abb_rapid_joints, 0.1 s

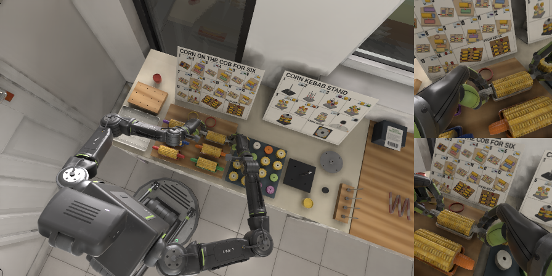R joints 65 49 -82 88 89 -25 18, 570 -137 54, 0 50 -86, 93 32 19, 7, tips 12 34 124, 23 55 124, 4 58 125, -10 43 56, -22 42 51. L joints 55 25 -73 104 21 -76 101, 529 8 50, 15 -40 -90, -95 -32 -1, 10, tips 13 -33 124, 24 -58 125, 6 -59 125, -10 -43 56, -22 -42 51. Torso joints 354. Base. Camera 268 -205 1159, 22 15 -96, 57 -82 0
T_ROB_R: MoveAbsJ [65.4,49.0,-82.4,87.8,88.6,-24.6,17.6], vmax, fine, tool0;
T_ROB_R: g_MoveTo 7.2;
T_ROB_R: Set_thumb [12.2,34.2,123.8];
T_ROB_R: Set_index [23.5,54.7,124.3];
T_ROB_R: Set_middle [3.6,58.2,124.7];
T_ROB_R: Set_ring [-9.8,42.6,55.5];
T_ROB_R: Set_little [-21.9,41.7,50.8];
T_ROB_L: MoveAbsJ [55.4,25.4,-72.6,103.6,21.0,-75.7,100.5], vmax, fine, tool0;
T_ROB_L: g_MoveTo 10.2;
T_ROB_L: Set_thumb [12.7,-33.3,123.8];
T_ROB_L: Set_index [23.8,-57.7,125.4];
T_ROB_L: Set_middle [6.4,-59.4,125.2];
T_ROB_L: Set_ring [-10.3,-43.1,56.0];
T_ROB_L: Set_little [-22.0,-41.7,51.2];
Set_torso [354.1];
Set_base [0.0,0.0,0.0];

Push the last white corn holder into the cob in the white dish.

T_ROB_R: MoveAbsJ [65.5,48.1,-83.0,88.5,86.4,-24.2,20.3], vmax, fine, tool0;
T_ROB_R: g_MoveTo 0.0;
T_ROB_R: Set_thumb [20.0,62.1,111.9];
T_ROB_R: Set_index [21.3,44.5,119.9];
T_ROB_R: Set_middle [5.3,43.9,117.5];
T_ROB_R: Set_ring [-10.0,42.1,55.7];
T_ROB_R: Set_little [-21.6,41.6,51.1];
T_ROB_L: MoveAbsJ [55.6,23.7,-72.9,102.3,20.7,-75.2,100.6], vmax, fine, tool0;
T_ROB_L: g_MoveTo 0.0;
T_ROB_L: Set_thumb [19.3,-62.5,111.7];
T_ROB_L: Set_index [21.0,-43.3,119.7];
T_ROB_L: Set_middle [5.6,-46.5,119.3];
T_ROB_L: Set_ring [-10.7,-42.7,55.5];
T_ROB_L: Set_little [-21.3,-40.8,52.0];
Set_base [0.0,-0.1,0.0];
